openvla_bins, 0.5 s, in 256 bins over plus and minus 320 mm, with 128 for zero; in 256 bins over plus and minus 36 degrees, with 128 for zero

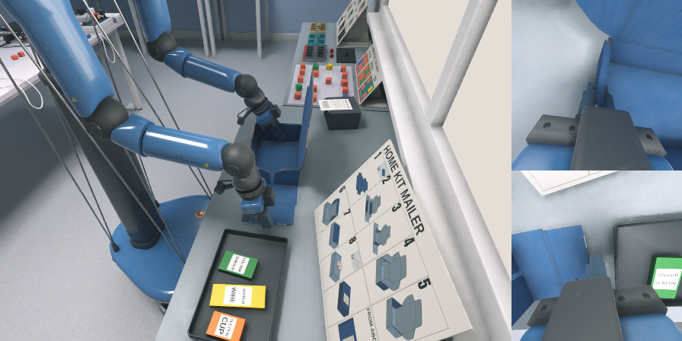R 29 139 809, 30 73 62, -13 67 -73, 0. L 93 -125 1101, 56 66 50, -14 67 -73, 14. Base. Camera 675, -4 -74 -67

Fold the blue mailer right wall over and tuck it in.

129 129 131 128 128 128 0 128 128 128 128 128 128 24 128 128 128
